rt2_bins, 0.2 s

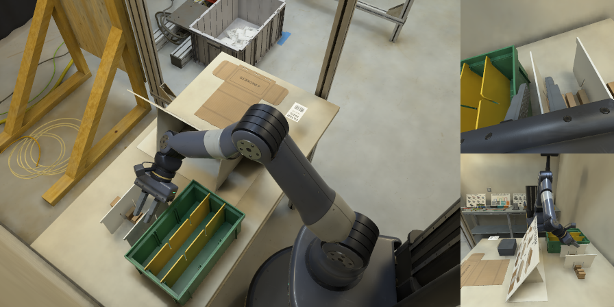R 611 -17 129, 32 72 -62, 91 -40 0, 29. Base. Camera 279 384 1143, 10 -54 -84, -98 -18 -1

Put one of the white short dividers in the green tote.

0 128 128 118 128 128 128 189 128 128 128
